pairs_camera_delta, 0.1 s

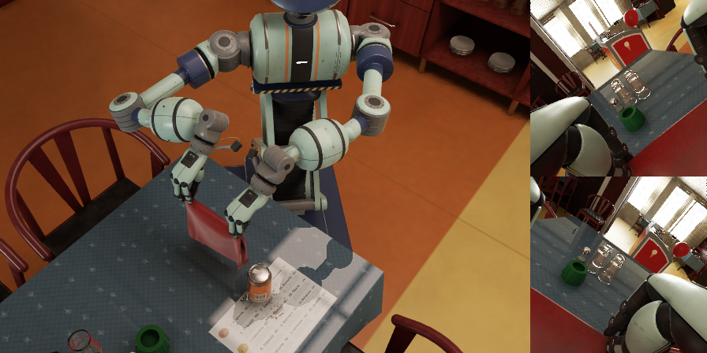R -204 56 1460, -11 72 68, -62 49 -62, 0, tips 16 40 125, 25 51 126, 6 50 125, -10 43 56. L -75 137 1396, -13 72 68, 68 -43 59, 0, tips 15 -38 126, 24 -49 125, 2 -47 125, -10 -43 56. Camera 1384, 1 -63 -78

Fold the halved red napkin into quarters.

R: position x=-1 y=-1 z=-2 rotation rx=+0.1 ry=-0.1 rz=+0.0 thumb thumb_x=+2 thumb_y=+22 thumb_z=-9 index index_x=-3 index_y=-10 index_z=-4 middle middle_x=-1 middle_y=-9 middle_z=-5 ring ring_x=+0 ring_y=+0 ring_z=+0 | L: position x=+0 y=-1 z=-3 rotation rx=-0.1 ry=-0.1 rz=+0.1 grip=+1 thumb thumb_x=+3 thumb_y=-24 thumb_z=-9 index index_x=-3 index_y=+9 index_z=-4 middle middle_x=+3 middle_y=+8 middle_z=-5 ring ring_x=+0 ring_y=+1 ring_z=+0
